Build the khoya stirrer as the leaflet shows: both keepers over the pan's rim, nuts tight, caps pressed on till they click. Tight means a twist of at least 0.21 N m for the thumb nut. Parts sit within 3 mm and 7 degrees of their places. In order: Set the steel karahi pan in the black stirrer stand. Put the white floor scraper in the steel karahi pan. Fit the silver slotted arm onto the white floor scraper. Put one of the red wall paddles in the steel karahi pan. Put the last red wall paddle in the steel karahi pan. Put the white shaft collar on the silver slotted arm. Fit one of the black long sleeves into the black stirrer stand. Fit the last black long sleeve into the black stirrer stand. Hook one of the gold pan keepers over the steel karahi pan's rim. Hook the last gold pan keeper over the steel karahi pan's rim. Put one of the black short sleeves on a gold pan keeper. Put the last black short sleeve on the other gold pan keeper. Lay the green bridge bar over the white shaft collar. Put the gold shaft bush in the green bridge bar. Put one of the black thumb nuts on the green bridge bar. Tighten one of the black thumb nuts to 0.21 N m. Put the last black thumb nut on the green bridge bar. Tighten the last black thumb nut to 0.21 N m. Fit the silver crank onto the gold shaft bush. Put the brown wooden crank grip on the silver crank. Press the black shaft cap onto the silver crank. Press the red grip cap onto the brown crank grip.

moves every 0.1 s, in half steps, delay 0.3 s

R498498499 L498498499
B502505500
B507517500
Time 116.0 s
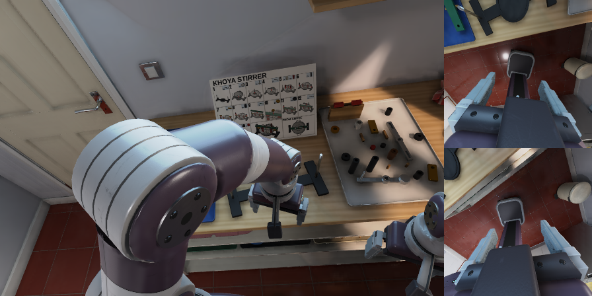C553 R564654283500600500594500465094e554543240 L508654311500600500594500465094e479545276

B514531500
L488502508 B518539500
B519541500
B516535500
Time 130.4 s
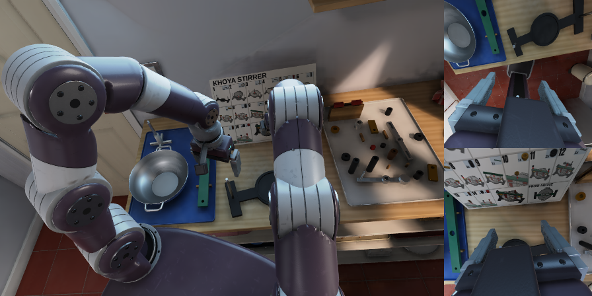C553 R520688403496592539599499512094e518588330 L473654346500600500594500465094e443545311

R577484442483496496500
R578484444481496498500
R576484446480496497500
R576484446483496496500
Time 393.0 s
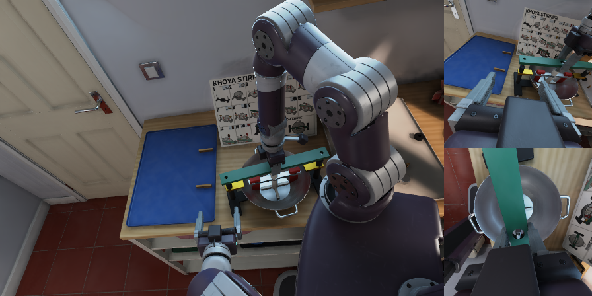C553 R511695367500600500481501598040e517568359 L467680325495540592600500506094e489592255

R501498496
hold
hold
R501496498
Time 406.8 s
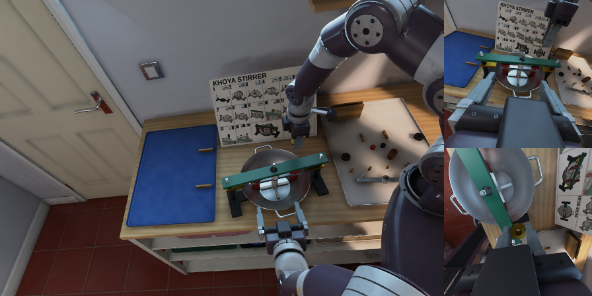C553 R530682381500600500496500600033e556565355 L510680325494540592600500506094e531592255

R456498462499490502500
R463502466499492502500
R473506476
R481510482
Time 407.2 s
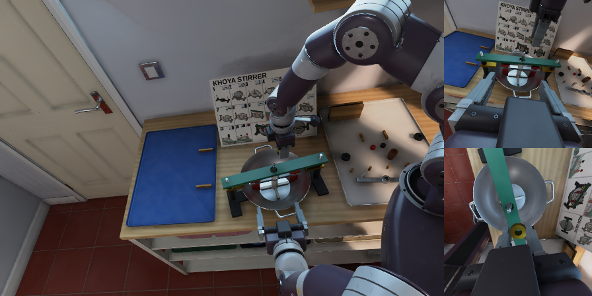C553 R518680372501600501484499599033e549565348 L510680325494540592600500506094e531592255

R490512490499498502500
R497512495
R500514497500500500500
R502512497
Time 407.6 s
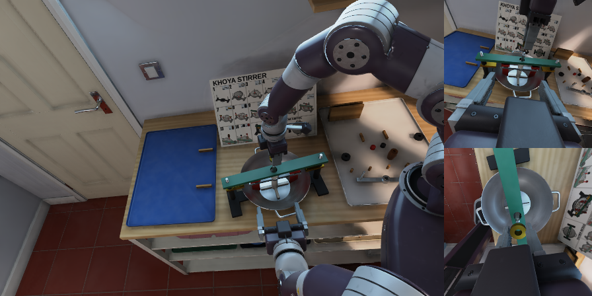C553 R512682367500600500482500598033e545566346 L510680325494540592600500506094e531592255

R502506497
R502502497
R501500498
hold
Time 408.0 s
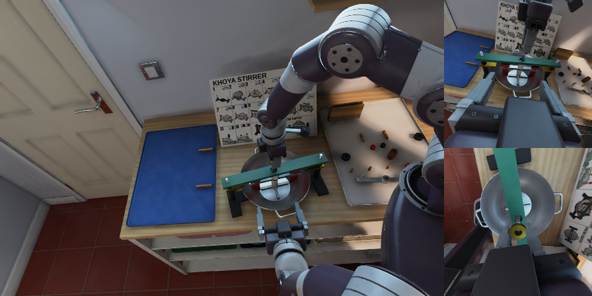C553 R512685367500600500481500598033e543569346 L510680325494540592600500506094e531592255

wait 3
R501500498
R500504497
R500508497
R501508498
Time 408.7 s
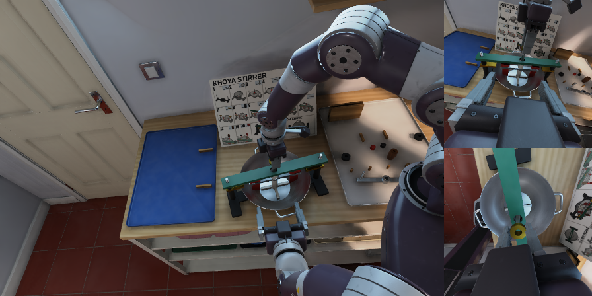C553 R512686367500600500481500598033e543569347 L510680325494540592600500506094e531592255

R503508500
R503508500
R501508498
R500504497
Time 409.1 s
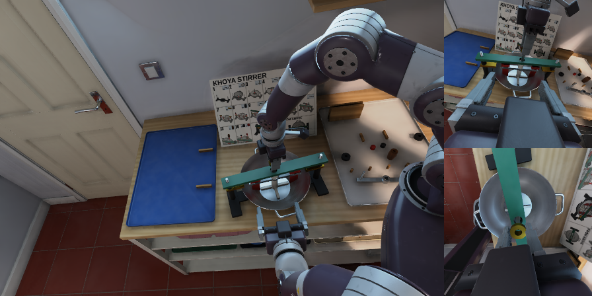C553 R512688367500600500481500598033e542571347 L510680325494540592600500506094e531592255

R500502497
hold
hold
hold
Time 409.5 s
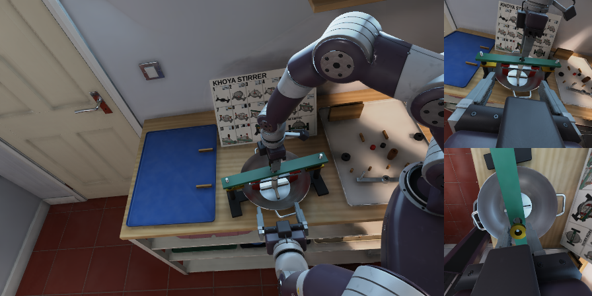C553 R512690367500600500481500598033e541572348 L510680325494540592600500506094e531592255

R500498497
R500502497
R501506498
R501508498
R501510498
R502512497
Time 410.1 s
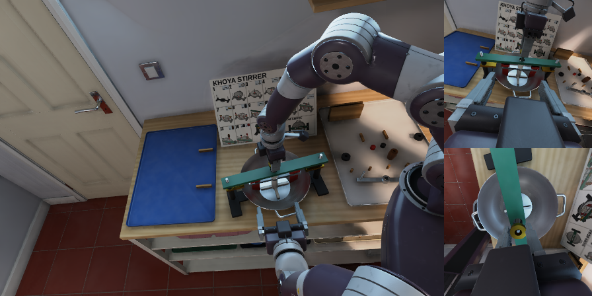C553 R511690367500600500481500598033e541573348 L510680325494540592600500506094e531592255

R502512497
R502512497
R502512497
R502510497
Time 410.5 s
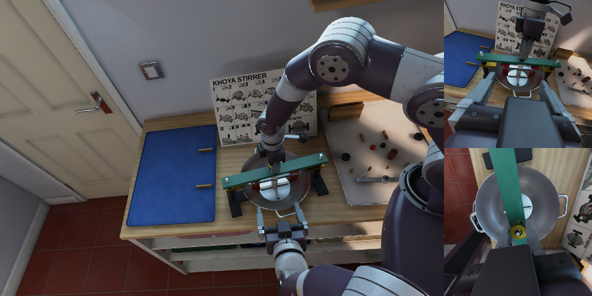C553 R512693367500600500481500598033e540575349 L510680325494540592600500506094e531592255

R501506498
R500502497
R501500498
R501498498
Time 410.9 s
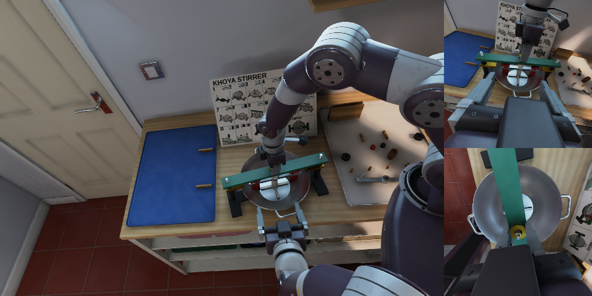C553 R512696367500600500481500598033e539577349 L510680325494540592600500506094e531592255

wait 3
R502498497
R502502497
R502504497
R501502498
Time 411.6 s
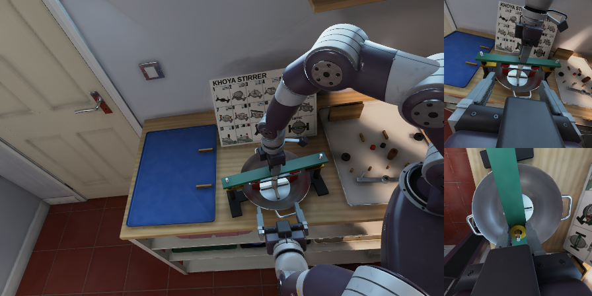C553 R512697367500600500481500598033e539577349 L510680325494540592600500506094e531592255

R501502498
hold
R501500498
hold
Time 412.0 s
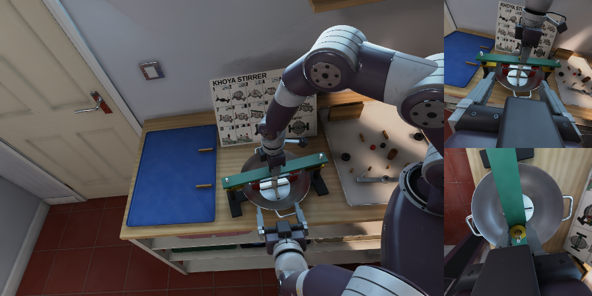C553 R512698367500600500481500598033e538578350 L510680325494540592600500506094e531592255

hold
R501498496500500500514
hold
R501498498
hold
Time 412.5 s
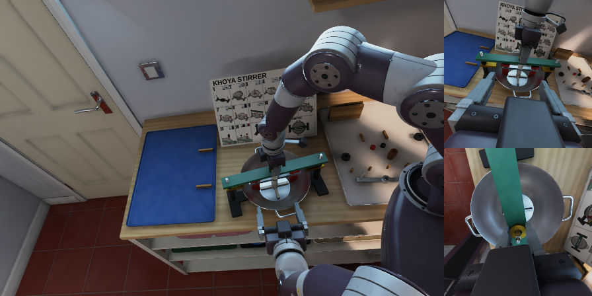C553 R512698367500600500481500598033e538579350 L510680325494540592600500506094e531592255

hold
hold
R502488497
R502476497
R506462499500498500500
